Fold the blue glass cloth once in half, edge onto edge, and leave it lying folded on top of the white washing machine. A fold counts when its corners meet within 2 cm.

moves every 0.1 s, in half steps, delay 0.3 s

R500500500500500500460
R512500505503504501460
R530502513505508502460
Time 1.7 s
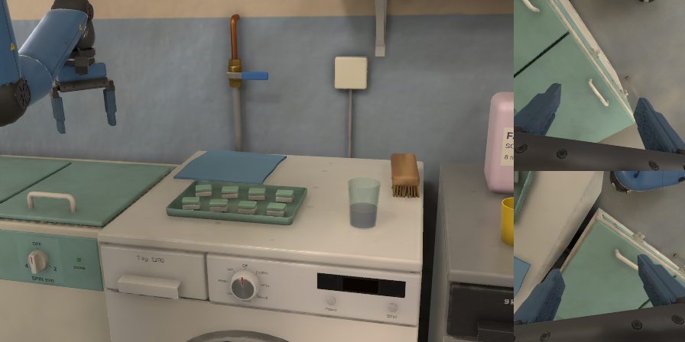C519 R412574553500600500414500449094e401541478 L312552564500600500414500450094e310510486

R553506524506514503500
R578508535511520503460
R592508541513524502472
R593508543513524502500
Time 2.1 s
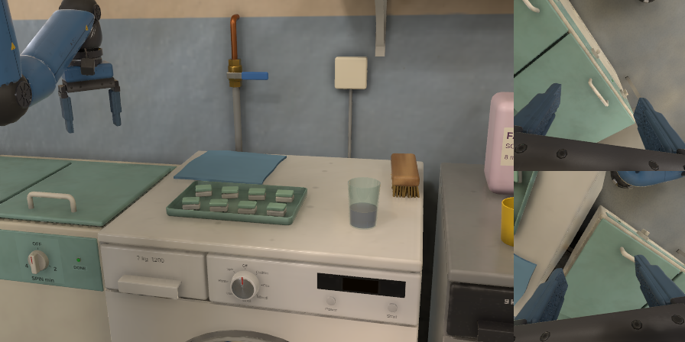C519 R416575555499600503412500453080e402541479 L312552564500600500414500450094e310510486

R593508543513524502500
R592508541514526504500
R592508541514526504500
R595508542513524502500
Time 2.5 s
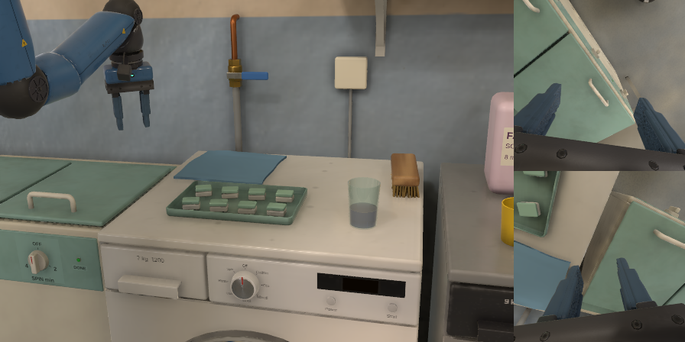C519 R436577564497599512405501470045e406540486 L312552564500600500414500450094e310510486

R595506542513524502500
R593506543514526504500
R593508543514526504500
R595508542513524502500
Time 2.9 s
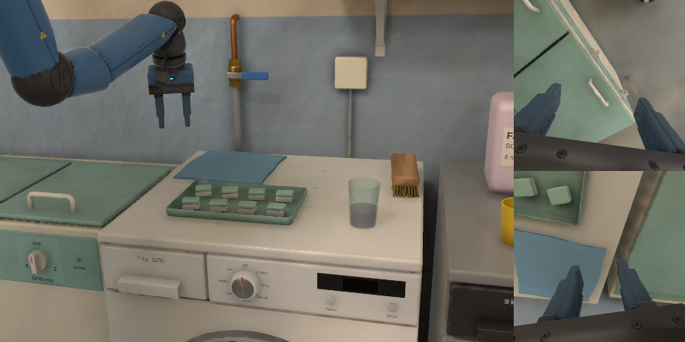C519 R457579574497598522401500488045e415537494 L312552564500600500414500450094e310510486

R595506542514524501500
R593506543514526501500
R593506543514526504500
R595506542514524504500
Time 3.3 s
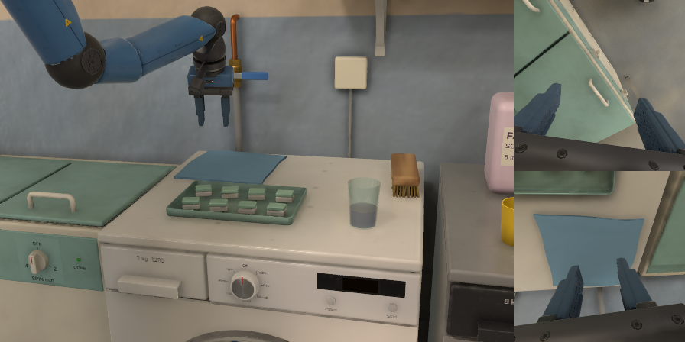C519 R478581583499595531400496507045e426532503 L312552564500600500414500450094e310510486

R581506536513520502500
R556504524507516501500
R530500513504510500500
R510498506
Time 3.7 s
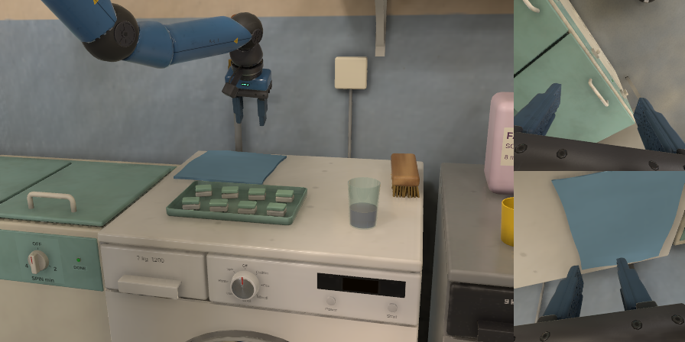C519 R499583592503591540404492525045e440522511 L312552564500600500414500450094e310510486

hold
hold
hold
R500504500 L502504499
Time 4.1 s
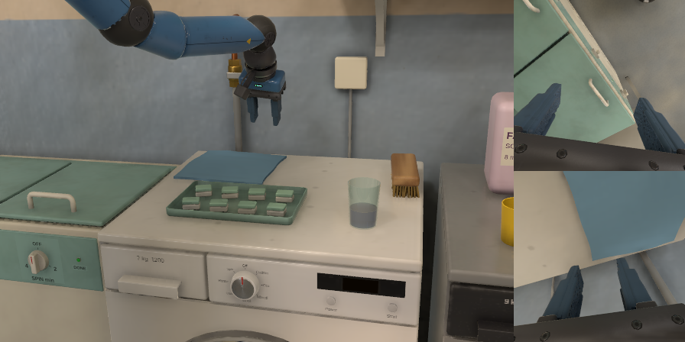C519 R505583595504590543405490531045e445516515 L313552564500600500414500450094e310510486

R500516500e500518500 L502516499e500518500
R500532500e500536500 L500532500e500536500
R500546500e500544500 L500544500e500544500
R500552500e501540502 L498552501e499544498
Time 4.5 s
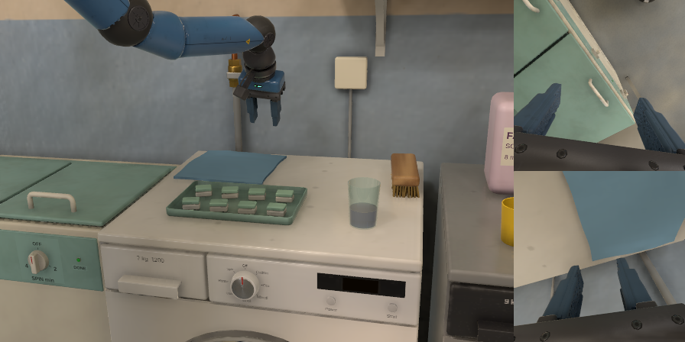C519 R504584595505590543405490530045e445516515 L313552564500600500414500450094e310510486

R500548500e501538502 L500550500e499542498
R500538500e500540500 L500538500e500540500
R500536500e500542500 L500536500e500540500
R499540498e500542500 L499538498e500542500
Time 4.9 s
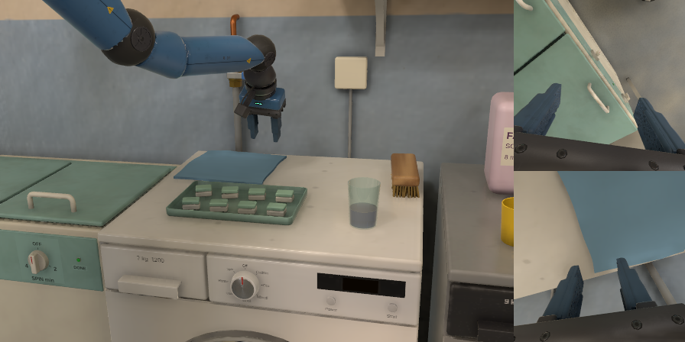C519 R504595595505590543405490530045e446525515 L312563564500600500414500450094e310519485

R499536498e499542498 L499536498e500540500
R500524500e497540499 L500524500e501536502
R500510500 L500510500
hold
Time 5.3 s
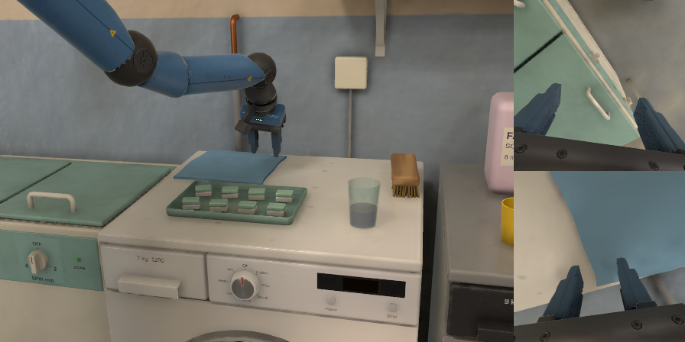C519 R504603595505590543405490530045e446534515 L312572564500600500414500450094e310528485

hold
hold
hold
R501516506 L500500500
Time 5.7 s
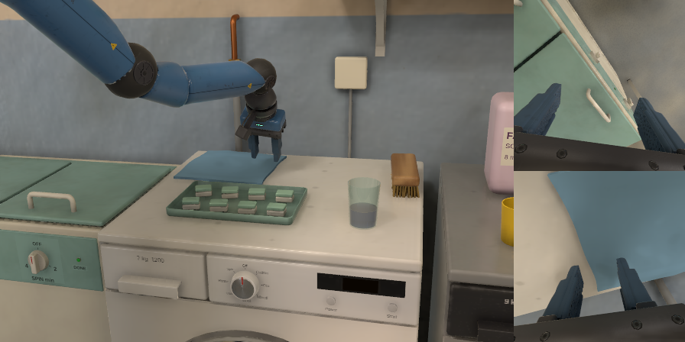C519 R504605595505590543405491530045e445539515 L312574564500600500414500450094e310532486

R505532513
R506534515
R505528513
R503520505
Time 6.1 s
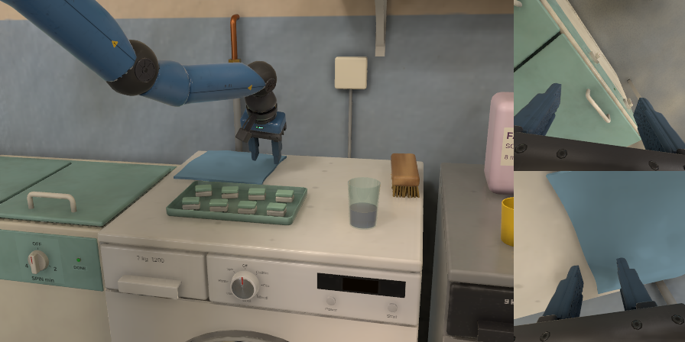C519 R505608596505590543405490530045e446538516 L312574564500600500414500450094e310532486

R500510500
R499510498
hold
hold
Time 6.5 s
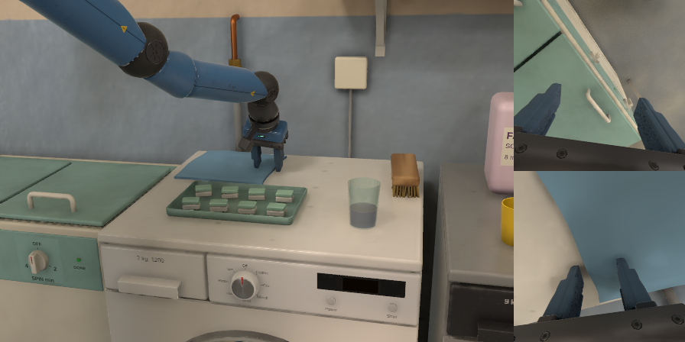C519 R506613598505590543405491530045e450531520 L312574563500600500414500450094e310532486

hold
hold
R497510499499500503492
hold
R496508500501500502482
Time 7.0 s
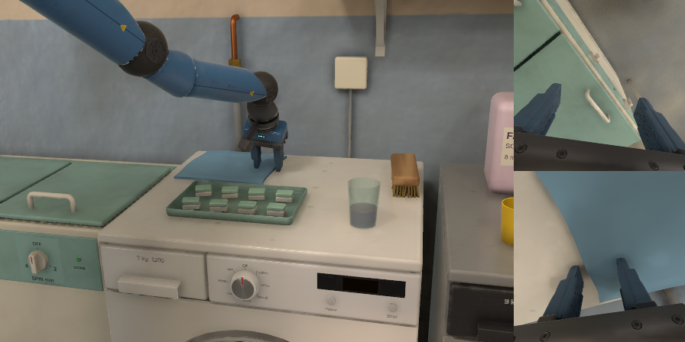C519 R506613598505590543405491531044e450531521 L312574563500600500414500450094e310532485

R493508499
R489508501498500501490
R489508501498500501491
R491508500501500502490
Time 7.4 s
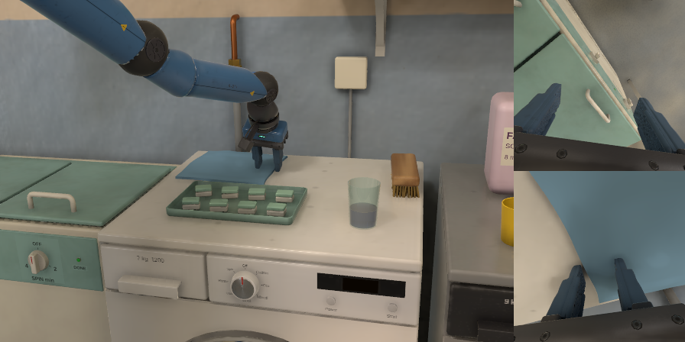C519 R506613598506590543405491531032e450531521 L312574563500600500414500450094e310532486

R494510501
R496510500498500501494
R495510498498500501494
R495510498
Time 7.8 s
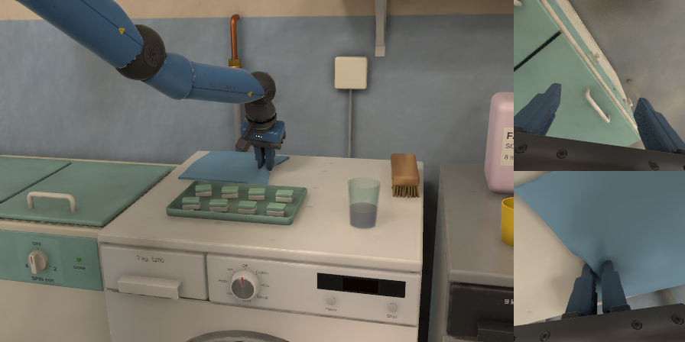C519 R504613599505590543405491531012e449532520 L312574563500600500414500450094e310532486

hold
hold
R496510497
hold
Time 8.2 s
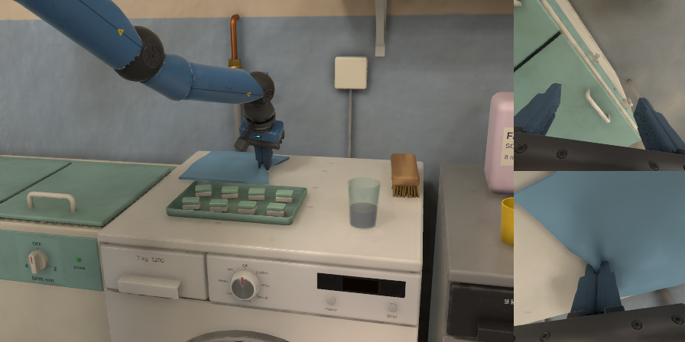C519 R504613599505590543405491531005e448533520 L312574563500600500414500450094e310532486

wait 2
R494494501495498491500
R488486502491496482500
R480474506490496473500
R472464506489498467500
R462464509490500464500
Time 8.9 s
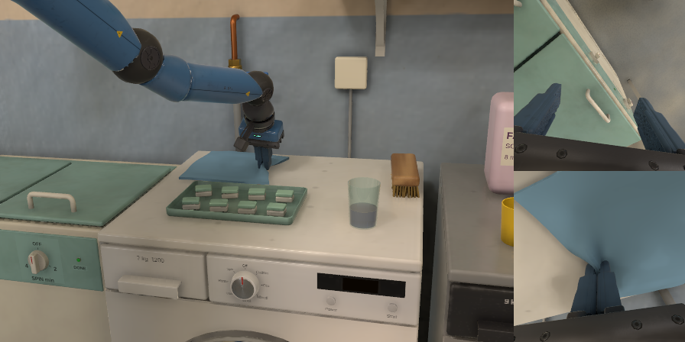C519 R503612599507590542405493530005e446535519 L312574563500600500414500450094e310532486

R456470512490502464500
R453480514490502464500
R449488516488500465500
R448496517488500465500
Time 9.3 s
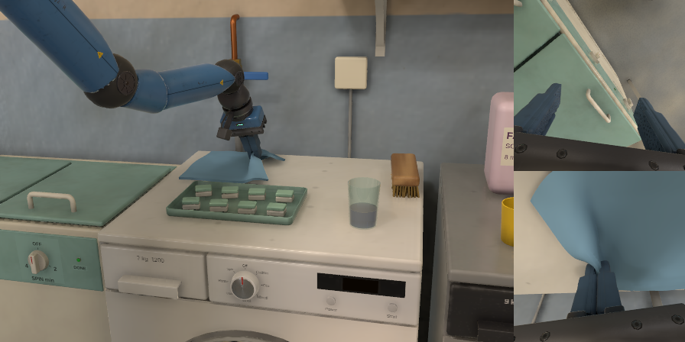C519 R497606601527590535406518528005e434544516 L312574564500600500414500450094e310532486

R446502518490500464500
R448508517491500466500
R452512512490500469500
R460514510491498475500
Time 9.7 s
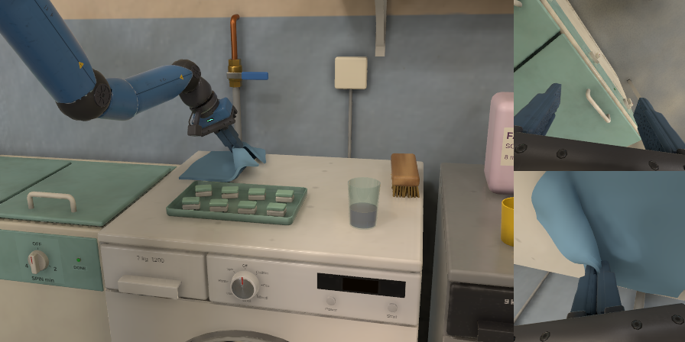C519 R486603604550582528414544526005e422549516 L313574564500600500414500450094e310532486

R469514510494498480500
R479512507497500486500
R486508503497500490500
R494504501
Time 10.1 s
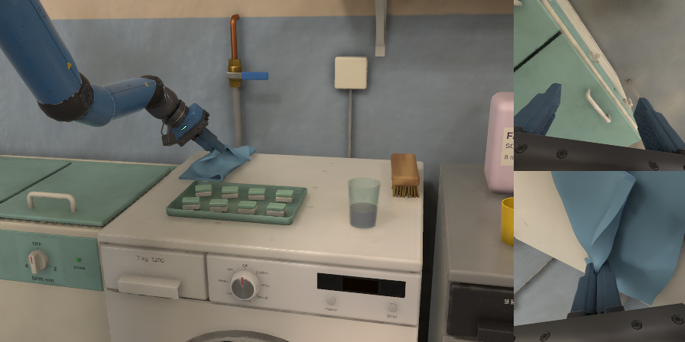C519 R475605607568570523427564522005e414549518 L312574564500600500414500450094e310532486

hold
hold
R492498502
R484498504502502499514
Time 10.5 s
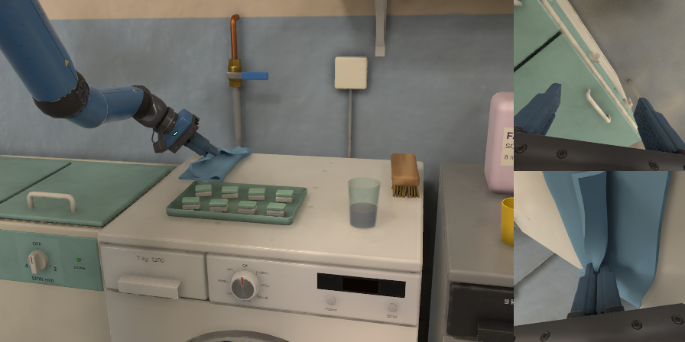C519 R472607608573565522432570520005e412548520 L312574564500600500414500450094e310532486

R487498505
R494500501500500500533
R496496500
R496494500500500500540
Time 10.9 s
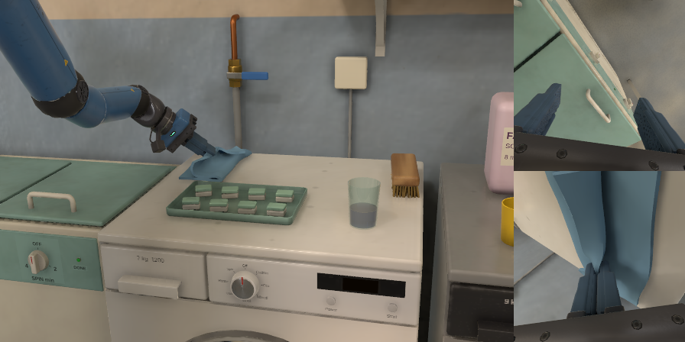C519 R470607609573565522432570521005e411548521 L313574564500600500414500450094e310532486

R488488504501500502533
R480480506501500506500
R471468509504500512500
R464456510506500520495
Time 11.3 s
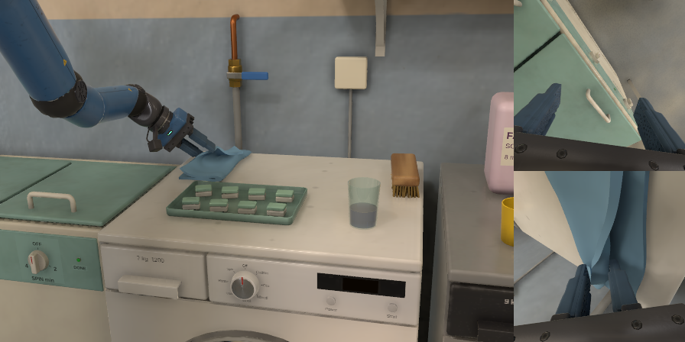C519 R469607609573565522432570521034e411548521 L312574564500600500414500450094e310532486

R468452508507500526500
R479452507508500528493
R490462503507500526500
R496474502507500521500
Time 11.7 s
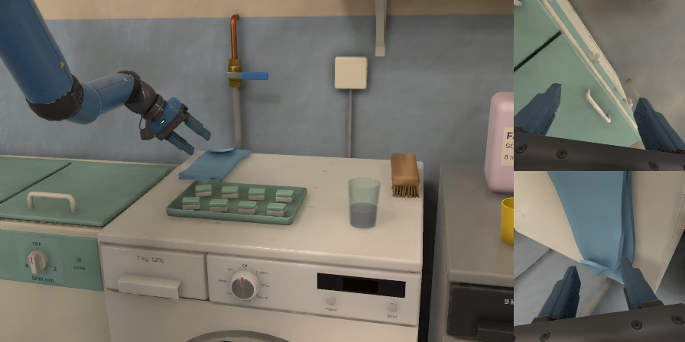C519 R463600611567570524426563523052e409549519 L312574564500600500414500450094e310532486

R498486501505500513500
hold
hold
hold
